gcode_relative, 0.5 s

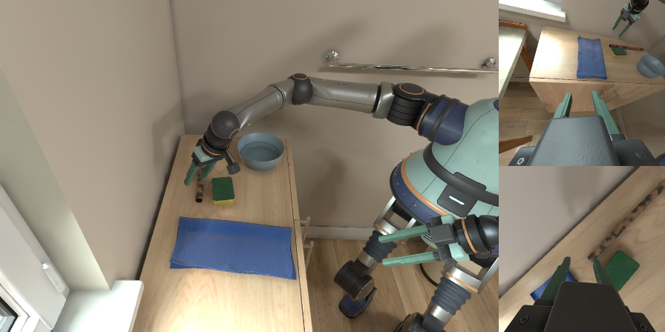R 543 -547 111, 19 -36 -91, -98 2 -21, 44. L 421 -42 188, 36 -65 -67, -68 -67 29, 38. Camera 918 34 768, -53 -52 -66, -72 69 3

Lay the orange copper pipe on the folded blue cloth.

T1 G91 G1 X-55.0 Y-56.2 Z-4.1 A8.5 B2.9 C-16.9 S48.4
T2 G91 G1 X-1.3 Y1.5 Z0.8
